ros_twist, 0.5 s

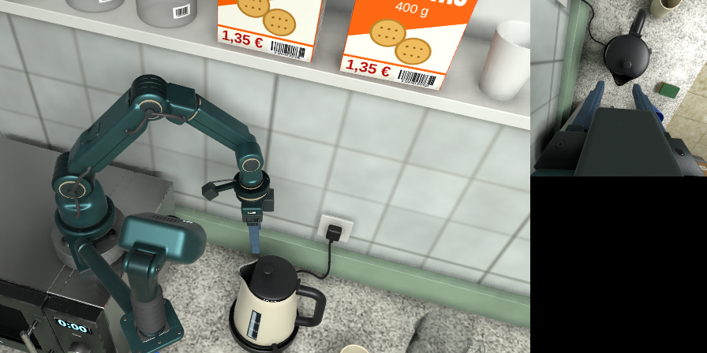R 299 -171 333, 10 -7 -99, -53 -85 1, 49. Camera -65 -681 1177, 40 56 -72, 86 -50 9

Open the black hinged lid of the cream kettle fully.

twist: {linear: {x: 0.020, y: -0.034, z: -0.078}, angular: {x: -0.03, y: -0.07, z: -0.31}}
gripper: {position: 0.049}
